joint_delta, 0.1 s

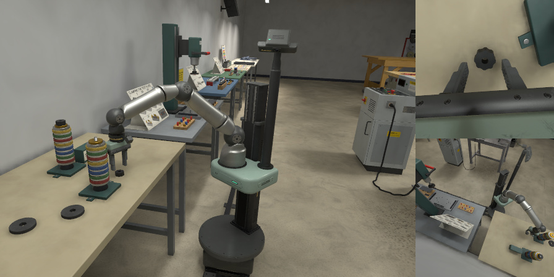R joints 31 45 33 70 -24 72 78, 652 -134 48, 0 0 -100, 97 25 0, 55. Torso joints 351. Base. Camera 1170 996 601, -65 -69 -33, -74 67 3

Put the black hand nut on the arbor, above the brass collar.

R498510492518497472504500
